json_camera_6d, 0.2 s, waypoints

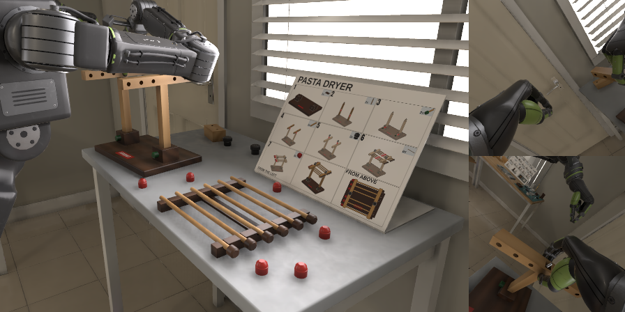R -359 -272 1219, -13 87 48, -69 -43 58, 29, tips 14 24 124, 23 67 125, 6 68 126, -10 43 56, -22 41 51. L -478 -401 1354, 36 79 50, -79 54 -29, 0, tips 14 -45 124, 17 -53 125, 6 -45 63, -10 -43 56, -22 -42 51. Base. Camera 401, 0 -95 -33
{"right": {"position": [-0.359, -0.272, 1.219], "rotation": [-0.709, 0.253, -0.658, -0.693, -0.425, 0.582], "gripper": 0.029, "thumb": [0.014, 0.024, 0.124], "index": [0.023, 0.067, 0.125], "middle": [0.006, 0.068, 0.126], "ring": [-0.010, 0.043, 0.056], "little": [-0.022, 0.041, 0.051]}, "left": {"position": [-0.478, -0.401, 1.354], "rotation": [0.494, 0.288, -0.821, -0.790, 0.543, -0.285], "gripper": 0.000, "thumb": [0.014, -0.045, 0.124], "index": [0.017, -0.053, 0.125], "middle": [0.006, -0.045, 0.063], "ring": [-0.010, -0.043, 0.056], "little": [-0.022, -0.042, 0.051]}, "base": [0.000, 0.000, 0.000]}

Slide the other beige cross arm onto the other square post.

{"right": {"position": [-0.355, -0.289, 1.211], "rotation": [-0.715, 0.250, -0.653, -0.687, -0.426, 0.589], "gripper": 0.049, "thumb": [0.014, 0.014, 0.124], "index": [0.023, 0.078, 0.125], "middle": [0.006, 0.080, 0.126], "ring": [-0.010, 0.040, 0.059], "little": [-0.021, 0.038, 0.054]}, "left": {"position": [-0.478, -0.401, 1.354], "rotation": [0.494, 0.288, -0.821, -0.790, 0.542, -0.285], "gripper": 0.000, "thumb": [0.017, -0.066, 0.114], "index": [0.021, -0.031, 0.115], "middle": [0.006, -0.044, 0.063], "ring": [-0.010, -0.043, 0.056], "little": [-0.021, -0.041, 0.051]}, "base": [0.000, 0.000, 0.000]}
